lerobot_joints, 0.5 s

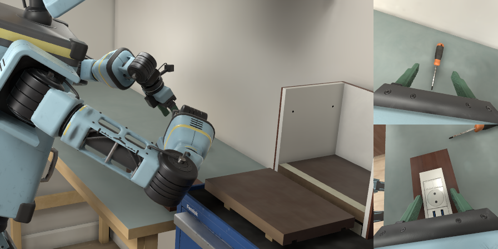R joints 76 29 -70 103 -97 70 -35, 422 4 69, -11 57 -82, 98 19 0, 70. L joints 73 50 -58 121 -141 94 71, 521 268 133, 56 14 -82, 25 -97 0, 80. Torso joints 470. Base. Camera -88 -1563 728, 32 90 -31, 95 -32 5
{"right_j1.pos": 75.9, "right_j2.pos": 28.5, "right_j3.pos": -70.1, "right_j4.pos": 103.4, "right_j5.pos": -97.1, "right_j6.pos": 69.6, "right_j7.pos": -35.2, "right_grip.pos": 63, "left_j1.pos": 72.8, "left_j2.pos": 49.9, "left_j3.pos": -57.7, "left_j4.pos": 120.6, "left_j5.pos": -141.4, "left_j6.pos": 93.9, "left_j7.pos": 71.2, "left_grip.pos": 73, "t1.pos": 469.9, "forward.pos": 0.0, "left.pos": 0.0, "turn_left.pos": 0.0}

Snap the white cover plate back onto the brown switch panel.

{"right_j1.pos": 77.0, "right_j2.pos": 28.6, "right_j3.pos": -69.5, "right_j4.pos": 104.1, "right_j5.pos": -96.4, "right_j6.pos": 70.6, "right_j7.pos": -34.2, "right_grip.pos": 71, "left_j1.pos": 72.7, "left_j2.pos": 49.9, "left_j3.pos": -57.7, "left_j4.pos": 120.6, "left_j5.pos": -141.4, "left_j6.pos": 93.9, "left_j7.pos": 71.2, "left_grip.pos": 73, "t1.pos": 469.9, "forward.pos": 0.0, "left.pos": 0.0, "turn_left.pos": 0.0}
